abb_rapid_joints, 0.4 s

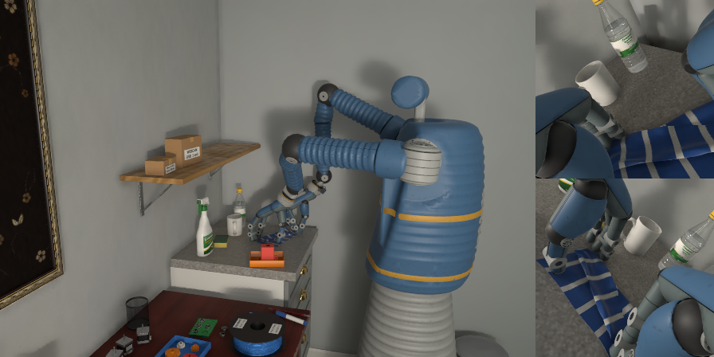R joints 122 13 -16 120 -34 37 10, 560 -427 896, -5 -1 -100, 99 11 -5, 0, tips 25 64 199, 38 79 199, 7 77 198, -22 81 193. L joints 95 -15 54 75 -117 -51 95, 652 -256 899, -4 1 -100, -97 24 4, 98, tips 26 -41 198, 37 -165 199, 7 -165 199, -22 -166 193. Torso joints 400. Camera 128 1709 1637, 26 -94 -21, -96 -27 0
T_ROB_R: MoveAbsJ [122.2,13.4,-16.2,120.4,-34.3,36.8,10.4], vmax, fine, tool0;
T_ROB_R: g_MoveTo 0.0;
T_ROB_R: Set_thumb [25.5,64.5,198.5];
T_ROB_R: Set_index [38.1,78.8,199.3];
T_ROB_R: Set_middle [7.5,76.7,198.2];
T_ROB_R: Set_ring [-21.8,80.6,193.5];
T_ROB_L: MoveAbsJ [94.9,-15.0,54.1,74.5,-117.0,-51.1,95.5], vmax, fine, tool0;
T_ROB_L: g_MoveTo 97.6;
T_ROB_L: Set_thumb [26.4,-41.1,198.4];
T_ROB_L: Set_index [37.4,-164.5,199.4];
T_ROB_L: Set_middle [6.6,-164.8,199.1];
T_ROB_L: Set_ring [-21.7,-166.0,193.4];
Set_torso [399.8];

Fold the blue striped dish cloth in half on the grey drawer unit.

T_ROB_R: MoveAbsJ [122.1,13.4,-16.1,120.3,-34.3,36.7,10.4], vmax, fine, tool0;
T_ROB_R: g_MoveTo 0.4;
T_ROB_R: Set_thumb [29.4,93.3,187.4];
T_ROB_R: Set_index [36.3,65.2,193.6];
T_ROB_R: Set_middle [8.2,72.8,195.6];
T_ROB_R: Set_ring [-21.8,80.5,193.5];
T_ROB_L: MoveAbsJ [94.3,-14.8,53.7,72.4,-116.1,-49.9,93.5], vmax, fine, tool0;
T_ROB_L: g_MoveTo 98.8;
T_ROB_L: Set_thumb [26.3,-41.7,197.8];
T_ROB_L: Set_index [37.0,-164.8,199.2];
T_ROB_L: Set_middle [7.6,-166.8,200.1];
T_ROB_L: Set_ring [-21.6,-165.5,193.3];
